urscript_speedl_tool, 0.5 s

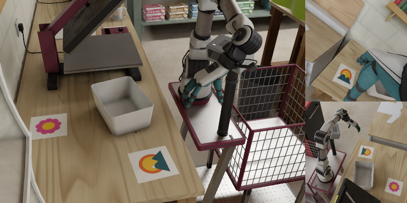R 176 620 876, -4 100 0, -97 -4 -23, 96, tips 15 -12 123, 21 106 124, 4 106 125, -13 107 122. Camera 925, 1 58 82, 100 -1 0

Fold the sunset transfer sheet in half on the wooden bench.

speedl(in_tool([-0.020, 0.186, 0.108, -0.01, -0.02, -0.06]), a=5)
rq_move(0)
set_thumb([0.000, 0.000, 0.000])
set_index([0.000, 0.000, 0.000])
set_middle([0.000, 0.000, 0.000])
set_ring([0.000, 0.000, 0.000])
